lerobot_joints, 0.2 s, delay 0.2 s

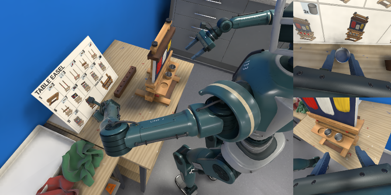R joints 83 53 -98 109 102 -34 -29, 468 -80 203, 21 70 -68, 96 -28 0, 70. L joints 72 69 -112 88 38 -33 79, 503 484 27, 53 21 -82, 36 -93 0, 37. Torso joints 418. Base. Camera -62 572 921, 47 -33 -82, -55 -83 1
{"right_j1.pos": 83.4, "right_j2.pos": 52.8, "right_j3.pos": -98.3, "right_j4.pos": 109.5, "right_j5.pos": 102.3, "right_j6.pos": -34.4, "right_j7.pos": -28.7, "right_grip.pos": 64, "left_j1.pos": 72.3, "left_j2.pos": 69.1, "left_j3.pos": -112.1, "left_j4.pos": 88.1, "left_j5.pos": 37.5, "left_j6.pos": -33.2, "left_j7.pos": 78.7, "left_grip.pos": 33, "t1.pos": 417.6, "forward.pos": 0.0, "left.pos": 0.0, "turn_left.pos": 0.0}

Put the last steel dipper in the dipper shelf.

{"right_j1.pos": 83.4, "right_j2.pos": 52.8, "right_j3.pos": -98.3, "right_j4.pos": 109.5, "right_j5.pos": 102.4, "right_j6.pos": -34.4, "right_j7.pos": -28.7, "right_grip.pos": 64, "left_j1.pos": 73.7, "left_j2.pos": 71.4, "left_j3.pos": -111.6, "left_j4.pos": 91.7, "left_j5.pos": 38.1, "left_j6.pos": -35.4, "left_j7.pos": 77.6, "left_grip.pos": 28, "t1.pos": 417.6, "forward.pos": 0.0, "left.pos": 0.0, "turn_left.pos": 0.0}
